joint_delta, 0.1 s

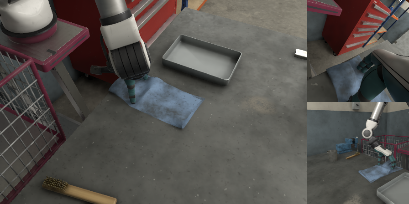R joints 102 39 -5 116 37 59 -160, 236 -516 17, 2 1 -100, 91 41 2, 80, tips 15 1 126, 21 96 127, 4 96 127, -12 94 125. Camera -225 -827 578, 58 32 -75, 47 -88 0

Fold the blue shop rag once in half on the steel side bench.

R500502500500501499499516t501479494i500510497m500516496r500513497
